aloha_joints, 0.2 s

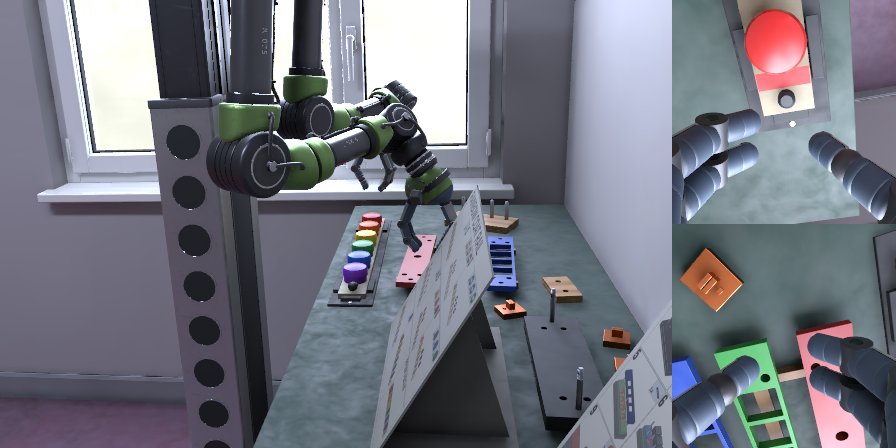R joints -54 -16 112 -35 -80 -112, 311 -4 116, -1 2 -100, -98 20 2, 30, tips 0 -24 145, 12 23 147, -12 23 147. L joints 58 -16 113 -40 -106 -81, 157 474 117, 0 0 -100, -97 26 0, 30, tips 0 24 145, 12 -23 147, -12 -23 146. Torso joints 708. Base. Camera 344 -1293 557, -16 94 -29, 99 15 -5
[1.017, -0.284, 1.967, -0.694, -1.842, -1.414, 0.24, 0.000, 0.024, 0.145, 0.012, -0.023, 0.147, -0.012, -0.023, 0.146, -0.944, -0.274, 1.961, -0.616, -1.391, -1.963, 0.24, 0.000, -0.024, 0.145, 0.012, 0.023, 0.147, -0.012, 0.023, 0.147, 0.708, 0.000, 0.000, 0.000]

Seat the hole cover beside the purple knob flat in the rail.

[1.018, -0.284, 1.967, -0.694, -1.842, -1.414, 0.24, 0.000, 0.024, 0.145, 0.012, -0.023, 0.146, -0.012, -0.023, 0.146, -0.951, -0.267, 1.953, -0.630, -1.383, -1.996, 0.24, 0.000, -0.024, 0.146, 0.012, 0.022, 0.147, -0.012, 0.022, 0.147, 0.708, 0.000, 0.000, 0.000]
